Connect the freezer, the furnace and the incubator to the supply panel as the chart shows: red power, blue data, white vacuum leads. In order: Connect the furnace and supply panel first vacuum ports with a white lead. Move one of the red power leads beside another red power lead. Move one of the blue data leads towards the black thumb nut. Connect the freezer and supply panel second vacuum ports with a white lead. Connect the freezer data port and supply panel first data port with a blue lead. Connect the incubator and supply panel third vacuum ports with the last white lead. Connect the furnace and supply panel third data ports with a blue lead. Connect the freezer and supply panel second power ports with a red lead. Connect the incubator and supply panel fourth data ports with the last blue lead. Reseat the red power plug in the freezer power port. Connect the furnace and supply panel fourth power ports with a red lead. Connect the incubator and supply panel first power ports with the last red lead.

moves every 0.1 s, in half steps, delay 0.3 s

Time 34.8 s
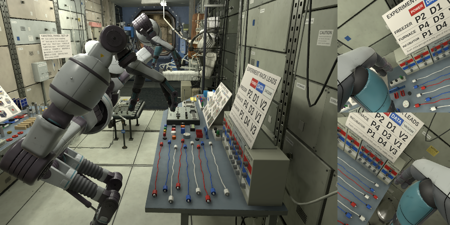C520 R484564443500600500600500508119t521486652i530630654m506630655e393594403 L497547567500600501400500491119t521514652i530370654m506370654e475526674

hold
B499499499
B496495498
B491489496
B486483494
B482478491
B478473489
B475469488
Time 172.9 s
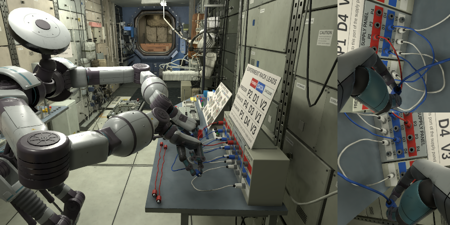C520 R527630448529576442589501545003t521542653i527574656m508555579e420576375 L531631532534576555416498554003t522458653i524425656m509444579e456564623

R524464488503462501500 L520464431498538501500e507476483
R525468488503460501500 L524468431498540501500e507478483
R525476486502460499500 L524474431498540501500e507486483
R528484489502460499500t506525491i501473489 L529484432498538501500t506473490i500527489e510490474
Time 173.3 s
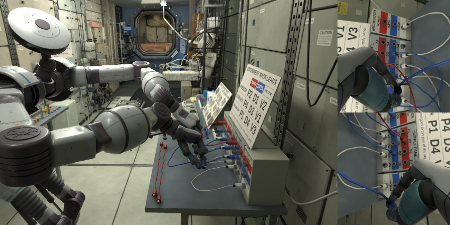C520 R531621446543576451574501567003t521542653i527574656m508555579e414570369 L535622517547576544433498574003t522458653i527425656m509444579e458559621

R532492488502462499500 L532490431498538501500e510492474
R539506485503462501500 L537508432498538501500e514500464
R543526484503462501500 L541526432498540501500e516508457
R550542486502464499500 L549546436498536501500t507473490e516520453
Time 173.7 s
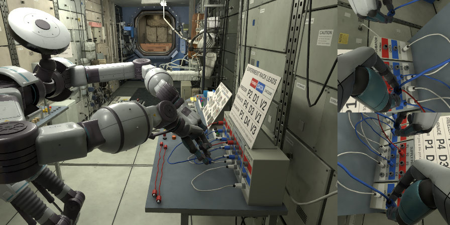C520 R537616445555576465553501585003t522542653i525575656m508555579e410565366 L540617503557577530455498589002t520457653i529425656m509444579e460555616

R551566488500468500500 L553566441498532501500e518526444
R549576490500470500500 L553580448498530501500e517532442
R551570490500474500500 L554572453497528499500
R548562491500478500500 L550566467497522499500t508473490
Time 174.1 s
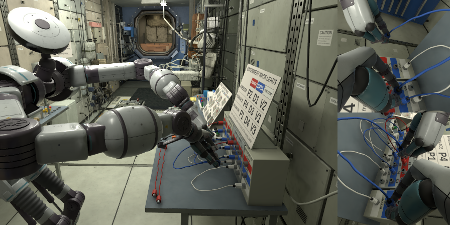C520 R545619443562576480530500595003t524541653i524574655m508555579e412565367 L548620488562577514480498598003t521457653i529425656m509444579e463555607

R546546494499482498500 L548550478497518499500
R539532496499488498500 L541534491498512501500
R531522498499492498500 L530524497500508500500
R519508500t502524492i504475491m500501499e516506516 L519512500500504500500
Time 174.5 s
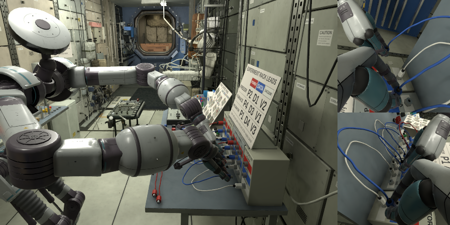C520 R555634441564577492511501599003t524541653i524574655m508555579e419576374 L558635478564577502499499600003t522458653i529425656m509444579e466562595

Rt501517495i503482494e506496504 Lt506474490i499526489
R500498500t500512496i502488496 Lt506481494i498519493m500500499
L498500501499500498500t503487496i498513495
Li501512497
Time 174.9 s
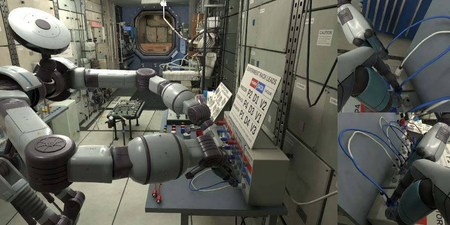C520 R562639441565576497505500600003t524541653i524574655m508556579e424581379 L565640476563577497505499600003t524458654i529425656m509444579e467568589

Lt498486496
Lm500500501
hold
hold
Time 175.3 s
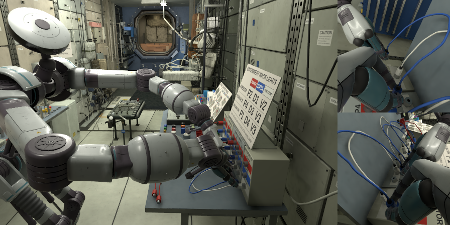C520 R562638441565576496505501600005t523541653i524575655m508556578e424581379 L565640476564577497506499600004t527459654i524425655m509444578e467568590

hold
Li502514496
hold
hold
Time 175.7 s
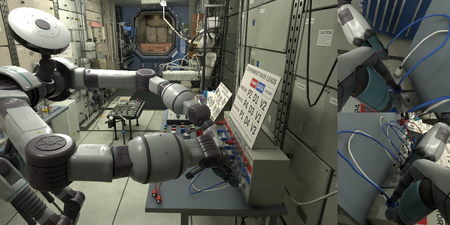C520 R562638441565576496505501600005t523541653i524575655m508556578e424581379 L565640476564577497506499600004t525458654i523424656m509444579e467568590

hold
Lt499487496
hold
L504500501501502496500
L509498501499504492500
L511498501500506487500e499500504
L511498501500506487500e499500504
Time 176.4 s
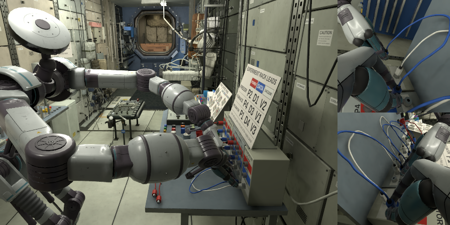C520 R562639441565576496505501600005t523541653i524575655m508556578e424581379 L565640476564577497506499600004t524458654i523424656m509444579e467568590

L511500501499504492500e500502500
L511500501499502496500
L511500501
L511500501t499486496i503516495
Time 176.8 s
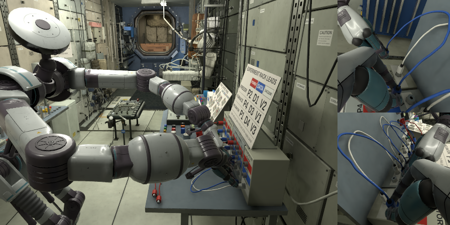C520 R562639441565576496505501600005t523541653i524575655m508556578e424581379 L567639476569572495509498600004t524458653i523424656m509444579e467569590

L513500500t498483495i503519494
Rt500513497 L515502501t498481493i503521492
Lt499478492i504523492
Lt499475491i505525491
